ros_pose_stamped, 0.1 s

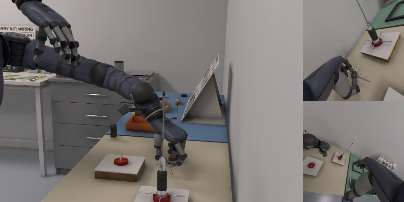R 509 -60 349, 0 0 -100, 100 0 0, 96, tips 15 -12 123, 21 106 124, 4 106 125, -13 107 122, -28 104 102. L 715 154 45, 8 -1 -100, -97 22 -8, 11, tips 17 -28 107, 18 -64 108, 6 -45 63, -10 -42 56, -22 -42 51. Camera 1082 -709 450, -43 87 -23, 89 45 1
right_pose: {position: {x: 0.5091, y: -0.0603, z: 0.3486}, orientation: {x: -0.707, y: -0.707, z: 0.000, w: 0.001}}
right_gripper: {position: 0.0960}
right_thumb: {thumb_x: 0.0150, thumb_y: -0.0119, thumb_z: 0.1231}
right_index: {index_x: 0.0211, index_y: 0.1056, index_z: 0.1242}
right_middle: {middle_x: 0.0039, middle_y: 0.1062, middle_z: 0.1253}
right_ring: {ring_x: -0.0125, ring_y: 0.1067, ring_z: 0.1216}
right_little: {little_x: -0.0282, little_y: 0.1043, little_z: 0.1022}
left_pose: {position: {x: 0.7150, y: 0.1543, z: 0.0446}, orientation: {x: -0.626, y: 0.779, z: -0.028, w: 0.026}}
left_gripper: {position: 0.0108}
left_thumb: {thumb_x: 0.0175, thumb_y: -0.0284, thumb_z: 0.1068}
left_index: {index_x: 0.0176, index_y: -0.0638, index_z: 0.1080}
left_middle: {middle_x: 0.0063, middle_y: -0.0448, middle_z: 0.0627}
left_ring: {ring_x: -0.0102, ring_y: -0.0423, ring_z: 0.0561}
left_little: {little_x: -0.0219, little_y: -0.0420, little_z: 0.0510}

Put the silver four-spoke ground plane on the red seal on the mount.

right_pose: {position: {x: 0.5089, y: -0.0604, z: 0.3487}, orientation: {x: -0.707, y: -0.707, z: 0.000, w: 0.000}}
left_pose: {position: {x: 0.6717, y: 0.1347, z: 0.0521}, orientation: {x: -0.591, y: 0.806, z: -0.027, w: 0.023}}
left_gripper: {position: 0.0000}
left_thumb: {thumb_x: 0.0171, thumb_y: -0.0335, thumb_z: 0.1038}
left_index: {index_x: 0.0186, index_y: -0.0567, index_z: 0.1040}
left_ring: {ring_x: -0.0102, ring_y: -0.0428, ring_z: 0.0555}
left_little: {little_x: -0.0215, little_y: -0.0420, little_z: 0.0509}
